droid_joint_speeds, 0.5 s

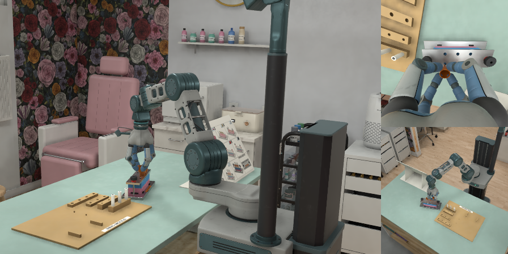R joints -2 25 25 92 0 63 91, 611 -154 969, 0 0 -100, -39 -92 0, 20, tips 0 -19 156, 20 0 157, 0 20 156, -19 0 157. Torso joints 593. Base. Camera -502 1385 1522, 49 -85 -20, -86 -50 3

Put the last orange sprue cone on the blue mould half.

[0.00, 0.00, 0.04, 0.03, 0.00, -0.07, 0.00, 0.97, 0.000, 0.000, 0.000, 0.000, 0.000, 0.000, 0.000, 0.000, 0.000, 0.000, 0.000, 0.000, 0.000, 0.000, 0.000, 0.000]
